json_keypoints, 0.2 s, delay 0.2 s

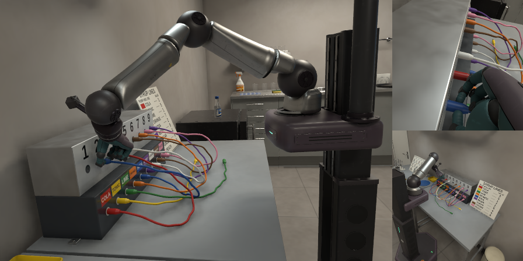R 633 161 165, 43 -12 -89, -27 -96 0, 3, tips 16 34 106, 19 58 108, 6 45 63, -10 43 56, -22 41 51. Base. Camera 314 925 416, 7 -97 -21, -100 -6 -7
{"arm": {"points": [581.2, 175.0, 272.4, 636.4, 171.5, 165.4, 630.3, 149.5, 165.3], "thumb": [15.5, 34.1, 106.1], "index": [19.2, 58.5, 108.0], "middle": [6.5, 45.4, 62.8], "ring": [-9.9, 43.2, 55.8], "little": [-21.8, 41.4, 50.7]}, "base": [0.0, 0.0, 0.000]}

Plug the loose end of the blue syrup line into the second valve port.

{"arm": {"points": [583.1, 174.1, 271.5, 643.2, 168.6, 167.2, 638.0, 149.3, 167.2], "thumb": [19.4, 51.2, 95.9], "index": [21.8, 40.2, 95.7], "middle": [6.5, 45.5, 62.8], "ring": [-10.0, 43.5, 55.6], "little": [-21.4, 41.4, 50.7]}}
